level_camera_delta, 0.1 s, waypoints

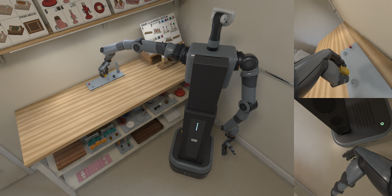R 588 1429 716, 11 46 -88, -42 82 38, 96, tips 17 -13 122, 29 106 123, 6 107 125, -18 107 121. L -465 956 1298, 0 100 0, 73 0 68, 24, tips 17 -26 123, 25 -67 125, 6 -67 124, -14 -43 57. Base. Camera 1896, -5 70 71, 100 8 0

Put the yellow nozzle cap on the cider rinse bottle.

R500500500500500500500t500500500 L500499500500500500485t501490498i500506499m500505498r500500500 B500500499
